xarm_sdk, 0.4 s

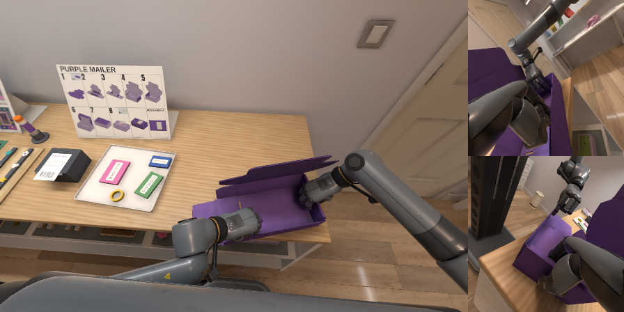R 411 -233 859, 0 0 -100, -27 96 0, 4, tips 15 31 123, 24 51 124, 6 51 125, -13 51 122. L 301 -38 892, 17 -30 -94, -46 82 -34, 0, tips 23 -44 81, 24 -47 124, 6 -44 75, -13 -40 67. Base. Camera 123 5 1504, 59 5 -81, 8 -100 0
right.set_servo_cartesian([410.7, -232.9, 859.4, -179.9, 0.1, -164.3])
right.set_gripper_position(33)
right.move_thumb(15.2, 31.2, 123.4)
right.move_index(23.9, 51.4, 123.7)
right.move_middle(5.6, 51.4, 124.7)
right.move_ring(-12.9, 50.8, 122.3)
left.set_servo_cartesian([301.1, -38.4, 891.7, -160.0, 0.0, -150.7])
left.set_gripper_position(0)
left.move_thumb(23.3, -43.7, 80.6)
left.move_index(23.5, -47.4, 123.9)
left.move_middle(5.6, -43.6, 75.4)
left.move_ring(-13.1, -40.4, 67.1)
base.move(0.0, 0.0, 0.0)

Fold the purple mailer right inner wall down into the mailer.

right.set_servo_cartesian([412.1, -233.8, 859.2, -179.9, 0.0, -164.7])
right.set_gripper_position(46)
right.move_thumb(15.2, 29.8, 123.4)
right.move_index(23.9, 52.7, 123.7)
right.move_middle(5.6, 52.6, 124.8)
right.move_ring(-12.9, 52.0, 122.3)
left.set_servo_cartesian([304.1, -38.5, 892.5, -160.0, 0.1, -150.8])
left.move_thumb(23.4, -44.1, 80.5)
left.move_index(23.6, -45.9, 123.4)
left.move_middle(5.6, -43.6, 75.3)
left.move_ring(-13.0, -40.4, 67.0)
